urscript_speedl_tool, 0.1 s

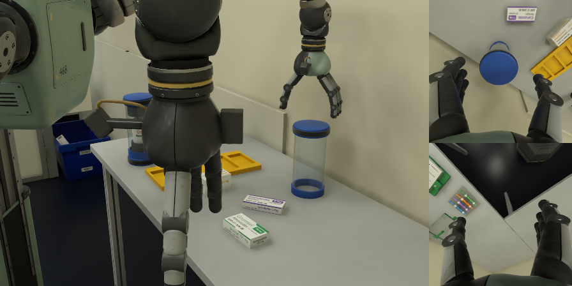R -32 249 422, 0 100 1, 9 -1 100, 126, tips 0 -75 145, 23 74 147, 0 74 147, -23 74 147. L 243 323 1171, 0 100 0, -89 -1 47, 123, tips 0 71 145, 23 -69 147, 0 -69 147, -23 -70 147. Base. Camera 574, 0 34 94, 100 1 0

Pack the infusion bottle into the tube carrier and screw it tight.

speedl(in_tool([-0.001, 0.008, -0.003, 0.02, 0.00, 0.00]), a=5) # right
rq_move(0) # right
set_thumb([0.000, 0.000, 0.000]) # right
set_index([0.000, 0.000, 0.000]) # right
set_middle([0.000, 0.000, 0.000]) # right
set_ring([0.000, 0.000, 0.000]) # right
speedl(in_tool([-0.007, 0.002, 0.002, 0.00, 0.00, 0.00]), a=5) # left
rq_move(6) # left
set_thumb([0.000, 0.000, 0.000]) # left
set_index([0.000, 0.000, 0.000]) # left
set_middle([0.000, 0.000, 0.000]) # left
set_ring([0.000, 0.000, 0.000]) # left
set_base([0.000, 0.005, 0.01])
